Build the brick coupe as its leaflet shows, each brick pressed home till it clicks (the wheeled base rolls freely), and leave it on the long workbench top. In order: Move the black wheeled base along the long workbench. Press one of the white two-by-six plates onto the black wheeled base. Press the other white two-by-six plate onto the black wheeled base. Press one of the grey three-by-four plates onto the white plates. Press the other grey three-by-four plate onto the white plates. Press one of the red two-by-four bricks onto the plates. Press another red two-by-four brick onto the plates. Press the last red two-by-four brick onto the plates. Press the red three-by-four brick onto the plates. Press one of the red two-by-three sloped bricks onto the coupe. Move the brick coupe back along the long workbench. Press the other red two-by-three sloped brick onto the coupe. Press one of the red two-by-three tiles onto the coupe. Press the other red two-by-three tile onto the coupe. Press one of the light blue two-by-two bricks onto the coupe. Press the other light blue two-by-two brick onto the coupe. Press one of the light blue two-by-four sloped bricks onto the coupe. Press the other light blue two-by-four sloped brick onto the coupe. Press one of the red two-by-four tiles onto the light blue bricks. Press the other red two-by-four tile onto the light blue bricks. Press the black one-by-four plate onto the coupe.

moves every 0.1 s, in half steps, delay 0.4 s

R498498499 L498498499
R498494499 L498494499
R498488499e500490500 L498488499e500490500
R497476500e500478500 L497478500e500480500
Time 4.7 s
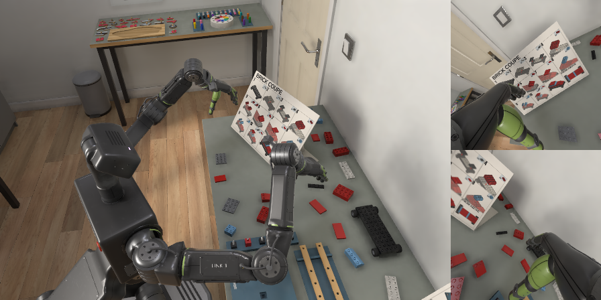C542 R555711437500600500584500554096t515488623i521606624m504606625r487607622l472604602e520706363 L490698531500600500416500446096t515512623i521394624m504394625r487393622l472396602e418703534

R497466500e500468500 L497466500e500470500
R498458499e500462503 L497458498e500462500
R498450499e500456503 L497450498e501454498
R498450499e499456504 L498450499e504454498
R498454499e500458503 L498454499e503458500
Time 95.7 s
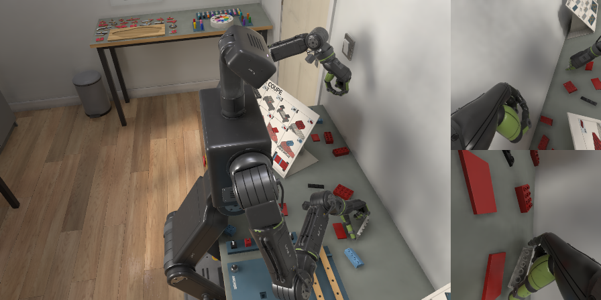C542 R609759428552576460561500579072t515487623i515606624m507543573r490541564l479539558e536729360 L597683522500600500416500554000t517458606i519449608m507455563r490458557l479458552e521671571

R504484495521500526500
R505490494521500529500
R505494494523500530500
R505496494523500530500
R503496492523500530500
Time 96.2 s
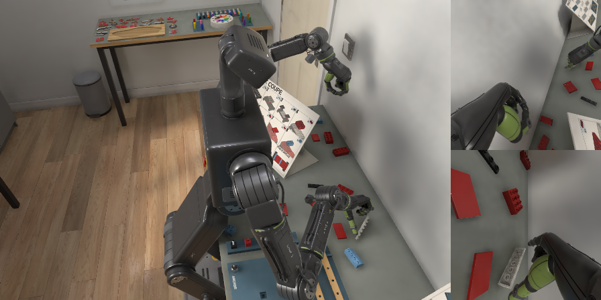C542 R609752428545582465561500580072t515487623i515606624m507543574r490541566l479539560e540727359 L597683522500600500416500554000t517458606i519449608m507455563r490458557l479458552e521671571

R503496492524500528500
R504498495524500528500
R505498494523500530500
R505498494523500530500
R504498495521500529500
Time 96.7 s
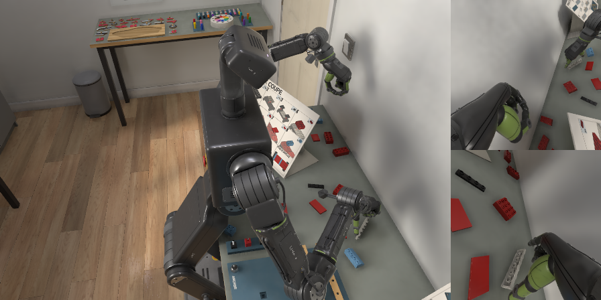C542 R610751427520597484560500580072t515487623i515606624m507543574r490541566l479539560e544723356 L597683522500600500416500554000t517458606i519449608m507455563r490458557l479458552e521670571

R502498494521500529500
R502498494524500528500
R503500492524502528500
R505502494523500530500
R504502495523500530500
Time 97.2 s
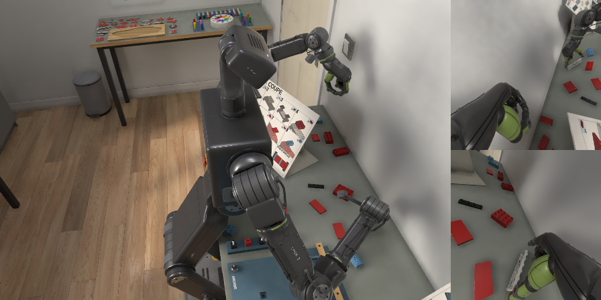C542 R610751427492600505560500580072t515487623i515606624m507543574r490541566l479539560e548721354 L597683522500600500416500554000t517458606i519449608m507455563r490458557l479458552e521670571

R504502495521500529500
R504504495521500529500
R502506494522500527500
R502506494519500524500
R502502497512500517500
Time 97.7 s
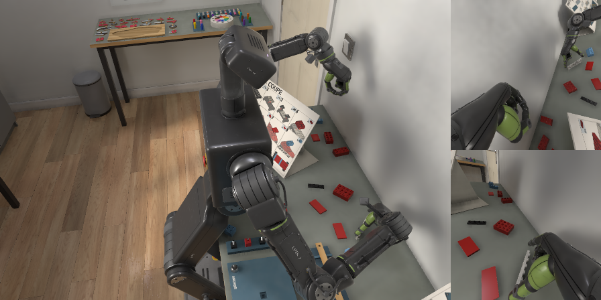C542 R610751427465590527561500579072t515487623i515606624m507543574r490541566l479539560e550720356 L597683522500600500416500554000t517458606i519449608m507455563r490458557l479458552e521670571

R500500497505500506500
hold
R497498500
hold
R498498499
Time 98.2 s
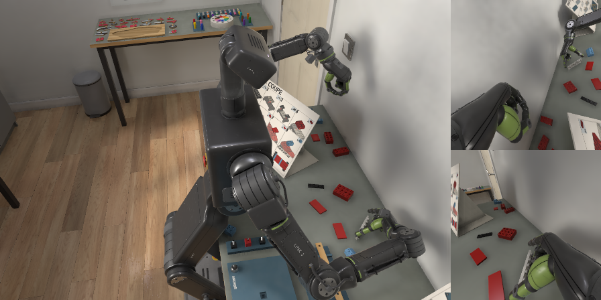C542 R611752426446573541561500580072t515487623i515606624m507543574r490541566l479539560e554720360 L597683522500600500416500554000t517458606i519449608m507455563r490458557l479458552e521670571

hold
hold
R499514494
R502528491
R499530494
R498524499
